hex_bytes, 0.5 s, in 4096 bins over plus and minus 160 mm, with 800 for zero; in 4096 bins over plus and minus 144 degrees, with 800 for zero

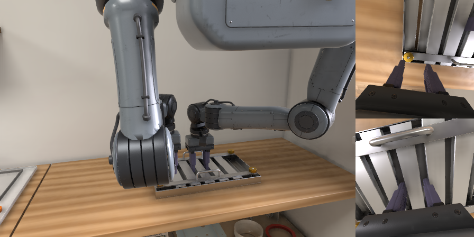R 70 423 884, 0 100 0, -97 0 -23, 40. L -49 368 751, 0 100 -1, 99 0 14, 46. Base. Camera 458, -1 26 97, 100 3 0

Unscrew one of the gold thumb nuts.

7FC7DB65E8008048518208097E780A80080080083F800800800
